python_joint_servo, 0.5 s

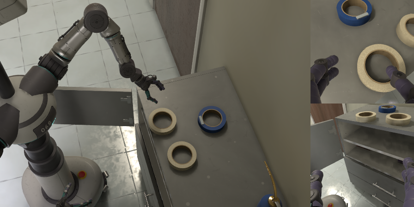R joints 111 54 23 110 39 -39 -62, 304 -119 886, 16 93 -32, 99 -17 2, 83, tips 0 -50 96, 8 49 97, -8 49 97. L joints 156 44 -18 123 -1 23 50, 362 353 923, 72 10 -68, 14 -99 0, 52, tips 0 32 96, 8 -31 97, -8 -31 97. Torso joints 299. Camera 775 -437 2358, -24 45 -86, 88 48 0
right.servo_j([1.939, 0.940, 0.408, 1.922, 0.673, -0.684, -1.082])
right.gripper.move(0.083)
right.move_thumb(0.000, -0.050, 0.096)
right.move_index(0.008, 0.049, 0.097)
right.move_middle(-0.008, 0.049, 0.097)
left.servo_j([2.719, 0.768, -0.321, 2.138, -0.024, 0.405, 0.877])
left.gripper.move(0.052)
left.move_thumb(0.000, 0.032, 0.096)
left.move_index(0.008, -0.031, 0.097)
left.move_middle(-0.008, -0.031, 0.097)
torso.move(0.299)

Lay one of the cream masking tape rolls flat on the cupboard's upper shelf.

right.servo_j([1.988, 0.945, 0.385, 1.947, 0.668, -0.680, -1.061])
left.servo_j([2.751, 0.743, -0.331, 2.145, -0.003, 0.381, 0.876])
torso.move(0.255)
